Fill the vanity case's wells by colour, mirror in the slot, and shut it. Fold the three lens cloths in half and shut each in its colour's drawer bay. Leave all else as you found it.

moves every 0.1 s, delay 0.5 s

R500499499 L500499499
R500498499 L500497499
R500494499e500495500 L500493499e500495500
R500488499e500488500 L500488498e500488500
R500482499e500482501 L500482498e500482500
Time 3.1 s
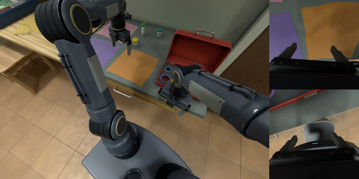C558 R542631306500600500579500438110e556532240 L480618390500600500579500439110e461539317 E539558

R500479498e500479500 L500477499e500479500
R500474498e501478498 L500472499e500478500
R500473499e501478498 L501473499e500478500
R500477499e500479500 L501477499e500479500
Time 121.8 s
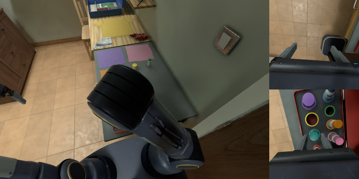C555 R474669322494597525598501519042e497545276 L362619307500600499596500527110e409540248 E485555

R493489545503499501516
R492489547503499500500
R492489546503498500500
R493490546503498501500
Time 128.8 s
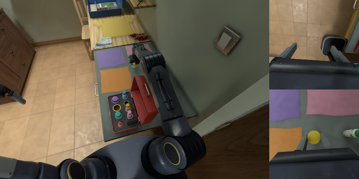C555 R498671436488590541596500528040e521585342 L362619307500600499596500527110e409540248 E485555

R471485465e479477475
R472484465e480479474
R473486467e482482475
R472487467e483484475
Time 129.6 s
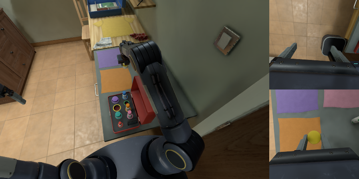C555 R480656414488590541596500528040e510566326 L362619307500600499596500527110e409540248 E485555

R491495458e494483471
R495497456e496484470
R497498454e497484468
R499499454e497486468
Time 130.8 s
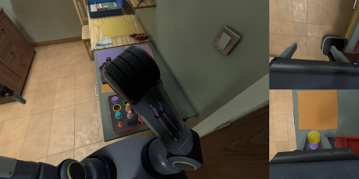C555 R465650361488590541596500528040e500545286 L362619307500600499596500527110e409540248 E485555

R508527471
R504530482
R502531491
R501527497
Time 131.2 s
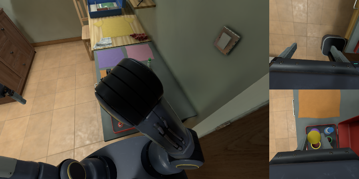C555 R468656344488590541596500527040e500543275 L362619307500600499596500527110e409540248 E485555

R501519500
R501509500
hold
R501499499
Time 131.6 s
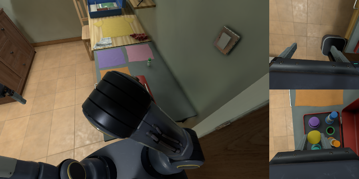C555 R470666336489590541596500527040e495546273 L362619307500600499596500527110e409540249 E485555

hold
hold
hold
hold
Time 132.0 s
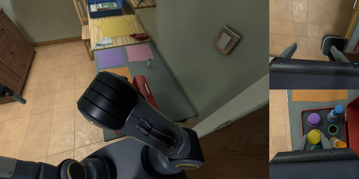C555 R470673336488591541596500528040e490551277 L362619307500600499596500527110e409540248 E485555

R502500500
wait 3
R502499500
R503499501
R503501501
R503503500
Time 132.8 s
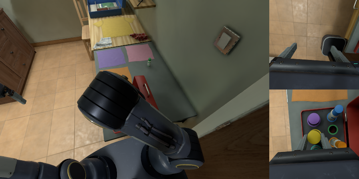C555 R470673336488591541596500528040e490551277 L362619307500600499596500527110e409540248 E485555

R502505500
R501505500
R500505499
R500505499
R501506499
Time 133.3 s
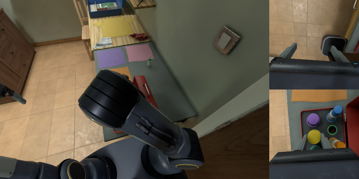C555 R470674337488591541596500528040e490551278 L362619307500600499596500527110e409540248 E485555

R501506499
R502506499
R502505499
R502506499
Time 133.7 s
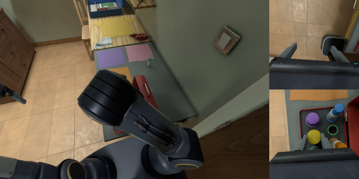C555 R471676337489591541596500528040e489552279 L362619307500600499596500527110e409540248 E485555

R501506500
R501505500
R501504500
R501499499
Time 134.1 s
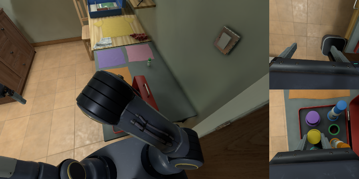C555 R471679337488591541596500528040e487555281 L362619307500600499596500527110e409540248 E485555

hold
hold
hold
hold
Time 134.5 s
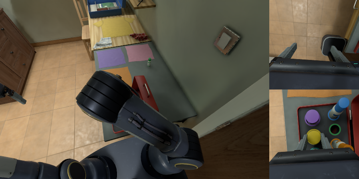C555 R471681337488590541596500527040e486556282 L362619307500600499596500527110e409540248 E485555

hold
R501499499500500501514
R501499499500500501509
hold
hold
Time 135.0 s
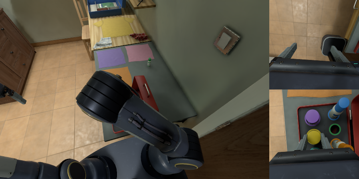C555 R471681337488591541596500528040e486556282 L362619307500600499596500527110e409540248 E485555

hold
hold
hold
R501500500
hold
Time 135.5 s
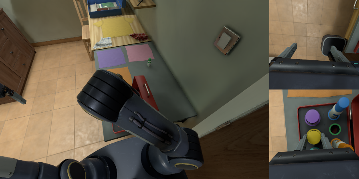C555 R470680337488591541596501528050e486556283 L362619307500600499596500527110e409540248 E485555

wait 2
R502489499
R503477499
R502465499
R501459501500499499500
R500459506
R500464513
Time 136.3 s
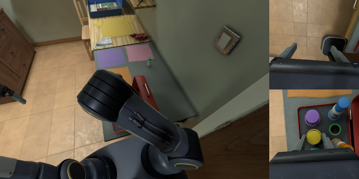C555 R470681337488591541596501528049e486556283 L362619307500600499596500527110e409540248 E485555

R499472522500501500500
R498477530
R496481538500502500500
R495484543501502500493
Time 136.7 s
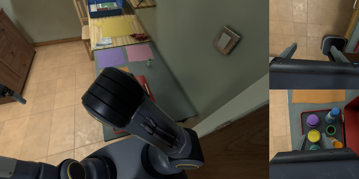C555 R471668337488591541596500528049e494548276 L362619307500600499596500527110e409540248 E485555

R496486545
R498487545500501500500
R503490543500501500500
R508492541501502500500
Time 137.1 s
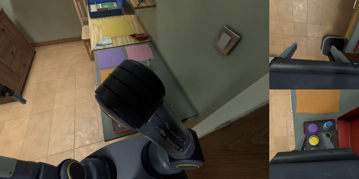C555 R470656345488591540596500528049e501543277 L362619307500600499596500527110e409540248 E485555

R516494540501502501500
R521495539501503501500
R527497538501503501500
R528498536501503500500
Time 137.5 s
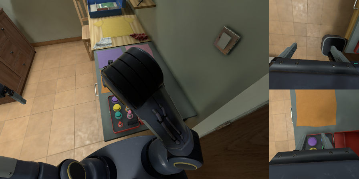C555 R468649365490591540597500525042e502546290 L362619307500600499596500527110e409540248 E485555

R528498536501503500500
R527498537501503500500
R528498537501503501500
R528499536501502501500
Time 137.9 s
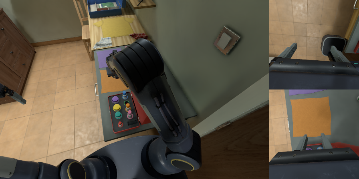C555 R474647382491590542598500522042e505548301 L362619307500600499596500527110e409540248 E485555

R529499536501503500500
R529499535501503500500
R528500535501503500500
R531501536501503500500
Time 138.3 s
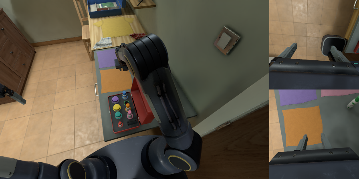C555 R483647396492590543598499518042e509551309 L362619307500600499596500527110e409540248 E485555

R532502535501502500500
R534502533501502501500
R534504531501502501500
R534505530501502500500
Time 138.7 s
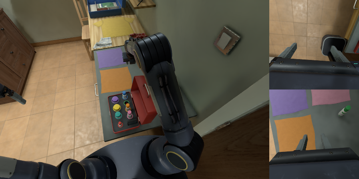C555 R494647411494590544599500515042e515555319 L361619307500600499596500527110e409540248 E485555

R534506530501502500500
R534506530500502500500
R536508529500502500500
R535510527501502500500
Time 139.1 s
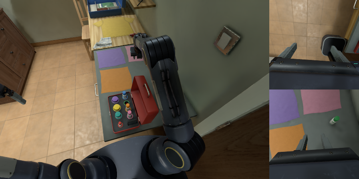C555 R509648427495589545599500511042e523565331 L361619307500600499596500527110e409540248 E485555

R525516518501502500500
R514521509
R505521504
R502516501
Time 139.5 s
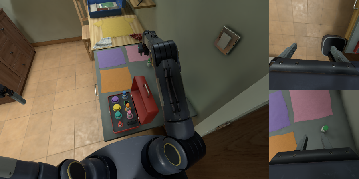C555 R522651440497589545600500508042e531577340 L361619307500600499596500527110e409540248 E485555

R501509499
hold
hold
R500499499
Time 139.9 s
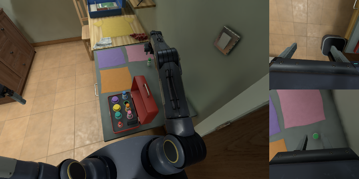C555 R531657447498589545600500506042e534585344 L361619307500600499596500527110e409540248 E485555

R500500499
R501503499
R501507499
R502513499
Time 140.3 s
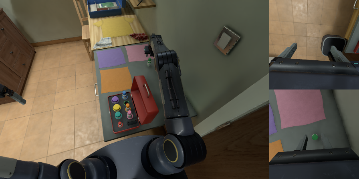C555 R531662447498589545600500506042e535588345 L361619307500600499596500527110e409540248 E485555

R502516499
R502518499500500501500
R501516499
R501512499
R501508499
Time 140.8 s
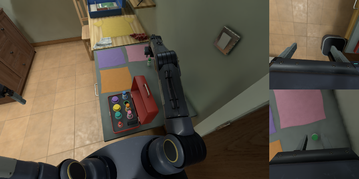C555 R531664447498589545600500506042e535588346 L361619307500600499596500527110e409540248 E485555

hold
hold
R500499498
R500499498500500500460
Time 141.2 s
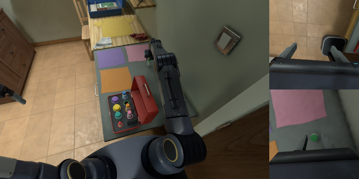C555 R531672447497589545600501506042e535593347 L361619307500600499596500527110e409540248 E485555

R500499499500500500460
R500499499500500500460
R501499499500500500464
R501499499
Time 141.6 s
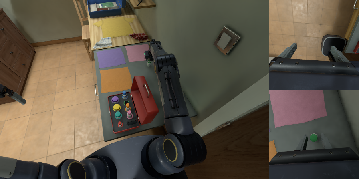C555 R532673448497589545600501506042e535594347 L361619307500600499596500527110e409540248 E485555

hold
hold
hold
hold
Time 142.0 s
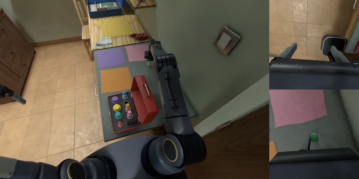C555 R531673447497589545600500506022e535593347 L361619307500600499596500527110e409540248 E485555

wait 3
R500499498
hold
hold
R500499499
hold
R500497499
R500488497e495494498
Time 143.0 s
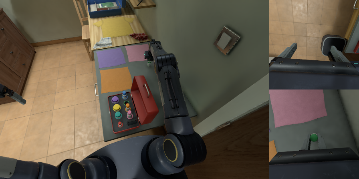C555 R531673447497589545600500506021e535593347 L361619307500600499596500527110e409540248 E485555

R500478496
R498467492
R495463489500501500500
R488464484500505500500
R481473479500509500500
R473480475500513500500
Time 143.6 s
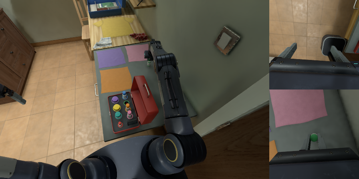C555 R531671447497589545600500506021e535592347 L361619307500600499596500527110e409540248 E485555

R469486473500515500500
R467489473500516500500
R466489473500516500500
R466490473500515500500
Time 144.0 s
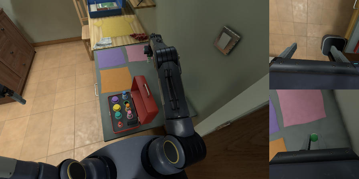C555 R529658443498589545600501503021e532580342 L361619307500600499596500527110e409540248 E485555

R466492473499515500500
R466492473499515500500
R465490473500516500500
R465489472500516500500
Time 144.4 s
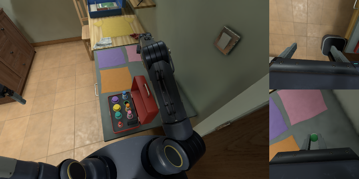C555 R515651431508589545598501480021e514569331 L361619307500600499596500527110e409540248 E485555

R466489473500516500500
R466491473500516500500
R466491472500516500500
R467491471500515500500
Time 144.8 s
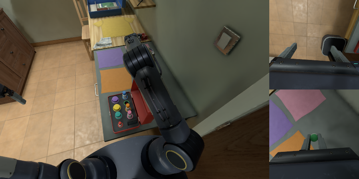C555 R503648422516589542593501462021e504569324 L362619307500600499596500527110e409540248 E485555

R470492470500515500500e480511485
R478494466500514500500e481506482
R489495463500514500500
R500496458499513500500
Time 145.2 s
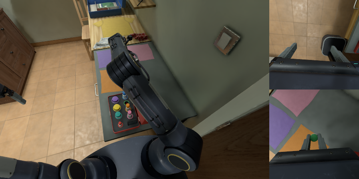C555 R488644411526589538582501442021e492570315 L362619307500600499596500527110e409540248 E485555

R508498455499512500500
R512499454500511500500
R512499453500512500500
R512499453500512500500
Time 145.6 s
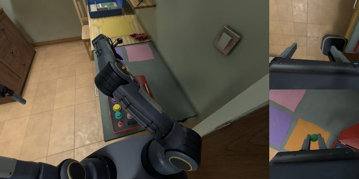C555 R476641399533589531567501426021e484573308 L362619307500600499596500527110e409540248 E485555

R513499452499512500500
R514499452499512500500e498491465
R513500454499511500500
R511505459500510500500
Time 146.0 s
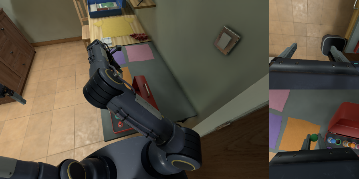C555 R478640379539589525552501415021e480566291 L362619307500600499596500527110e409540248 E485555

R509513465500509500500
R507526476
R504536487
R502538494
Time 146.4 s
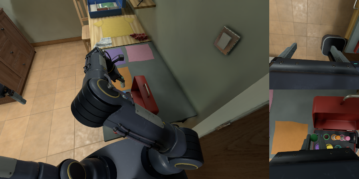C555 R482640362542589518538501408021e480562280 L362619307500600499596500527110e409540248 E485555

R502534497
R502527498
R502519498
R501509499
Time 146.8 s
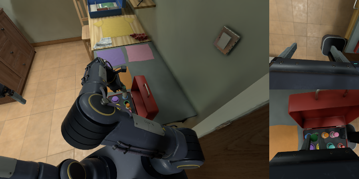C555 R486648348544589513528501404021e478563271 L362619307500600499596500527110e409540248 E485555

hold
hold
hold
R501500500
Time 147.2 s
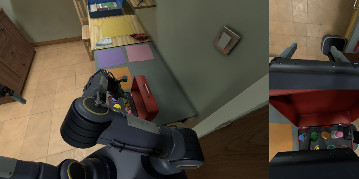C555 R487660347544589513528500404021e475567273 L362619307500600499596500527110e409540248 E485555

R502502500
R503505501
R503506500
R502506500
R501505499
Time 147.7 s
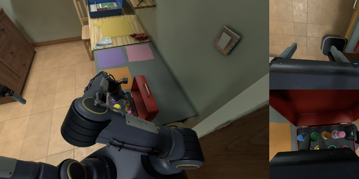C555 R487663347543589513528501404021e474569273 L362619307500600499596500527110e409540248 E485555

R501505500
R502505499
R502506499
R501506499
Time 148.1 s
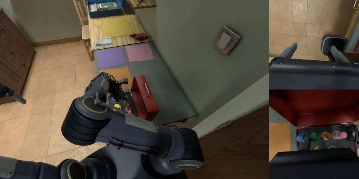C555 R487665347544589513528500404021e474570274 L362619307500600499596500527110e409540248 E485555

R501506500
R501505500
R501505499
R501505499
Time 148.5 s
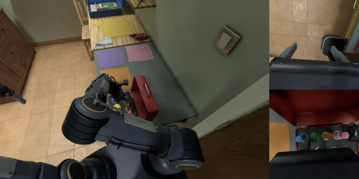C555 R487667347544589513528501404021e473571275 L362619307500600499596500527110e409540248 E485555

R501506499
R500505500
R501499499
hold
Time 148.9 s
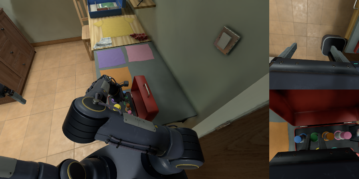C555 R487670347543589513528501404021e472572276 L362619307500600499596500527110e409540248 E485555

hold
hold
hold
hold
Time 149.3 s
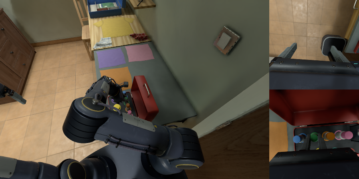C555 R487671347544589513528500404021e472573276 L362619307500600499596500527110e409540248 E485555

R501500500500500500514
R501500500500500500510
hold
hold
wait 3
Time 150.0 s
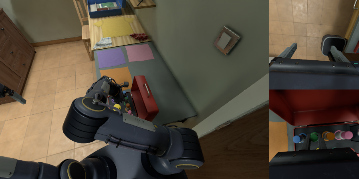C555 R487671347544589513528500404021e472573276 L362619307500600499596500527110e409540248 E485555

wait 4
R502499500
hold
hold
hold
R501489499
R501477499
R501465499
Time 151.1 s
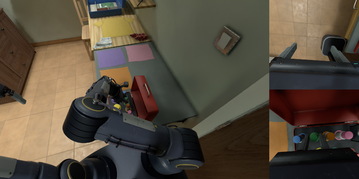C555 R487671347544589513528500404031e472573276 L362619307500600499596500527110e409540248 E485555

R502458498
R502456498
R501458498500499500500
R502466499499494502500
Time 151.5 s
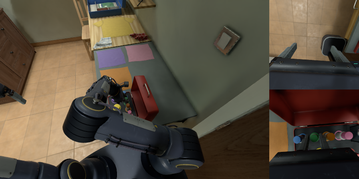C555 R488670347544589513528500404031e472572276 L362619307500600499596500527110e409540248 E485555

R504473499498487503500
R506481498497484503500
R506485498496484503500
R505486498496483504500
